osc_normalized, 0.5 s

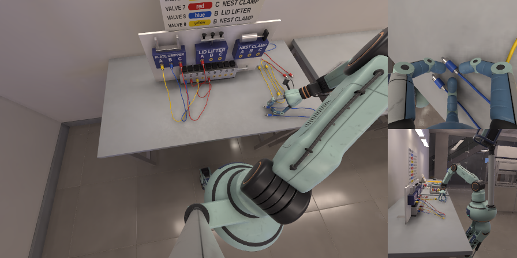R 352 -296 14, 10 61 -79, -15 -77 -61, 25, tips 0 -20 133, 18 10 132, -18 10 133. Base. Head -9 68. Camera 28 201 661, 37 -6 -93, -16 -99 0

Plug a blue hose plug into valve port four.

[0.001, 0.003, -0.020, 0.000, 0.000, 0.000, 0.79, 0.000, 0.040, 0.000, -0.024, -0.012, -0.003, 0.025, -0.011, -0.002, 0.000, 0.000, 0.000, 0.000, 0.000]
